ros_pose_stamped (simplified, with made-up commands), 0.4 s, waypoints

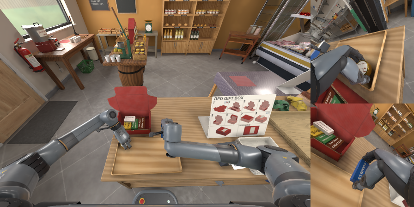R 455 -57 940, 1 0 -100, 100 -2 1, 74, tips 18 2 124, 28 93 125, 6 93 125, -14 43 56. L 415 204 843, 0 0 -100, 68 73 0, 49, tips 17 -13 124, 26 -78 125, 6 -79 124, -13 -40 66. Base. Head 0 46. Camera 131 0 1520, 70 0 -72, 0 -100 0
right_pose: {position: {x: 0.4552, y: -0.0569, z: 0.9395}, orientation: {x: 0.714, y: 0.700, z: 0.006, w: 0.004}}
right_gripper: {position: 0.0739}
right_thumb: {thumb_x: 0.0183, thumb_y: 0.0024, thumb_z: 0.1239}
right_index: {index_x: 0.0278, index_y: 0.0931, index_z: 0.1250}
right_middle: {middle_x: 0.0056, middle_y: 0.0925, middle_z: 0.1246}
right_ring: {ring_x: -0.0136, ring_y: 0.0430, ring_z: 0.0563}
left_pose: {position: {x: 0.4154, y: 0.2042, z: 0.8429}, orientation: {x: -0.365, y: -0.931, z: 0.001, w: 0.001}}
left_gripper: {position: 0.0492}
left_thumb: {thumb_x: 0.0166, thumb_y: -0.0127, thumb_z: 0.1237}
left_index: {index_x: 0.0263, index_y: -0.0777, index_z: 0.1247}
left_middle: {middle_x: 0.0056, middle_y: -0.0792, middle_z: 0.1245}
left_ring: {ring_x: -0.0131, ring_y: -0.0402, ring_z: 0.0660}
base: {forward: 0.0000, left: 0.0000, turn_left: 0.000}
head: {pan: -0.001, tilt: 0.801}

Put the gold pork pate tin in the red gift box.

right_pose: {position: {x: 0.4802, y: -0.0451, z: 0.9416}, orientation: {x: 0.708, y: 0.706, z: 0.007, w: 0.007}}
right_gripper: {position: 0.0590}
right_thumb: {thumb_x: 0.0207, thumb_y: 0.0344, thumb_z: 0.1208}
right_index: {index_x: 0.0268, index_y: 0.0770, index_z: 0.1248}
right_middle: {middle_x: 0.0056, middle_y: 0.0749, middle_z: 0.1226}
right_ring: {ring_x: -0.0135, ring_y: 0.0430, ring_z: 0.0562}
left_gripper: {position: 0.0322}
left_thumb: {thumb_x: 0.0195, thumb_y: -0.0468, thumb_z: 0.1155}
left_index: {index_x: 0.0253, index_y: -0.0605, index_z: 0.1216}
left_middle: {middle_x: 0.0056, middle_y: -0.0620, middle_z: 0.1204}
left_ring: {ring_x: -0.0132, ring_y: -0.0402, ring_z: 0.0607}
base: {forward: 0.0001, left: 0.0000, turn_left: 0.000}
head: {pan: 0.000, tilt: 0.801}
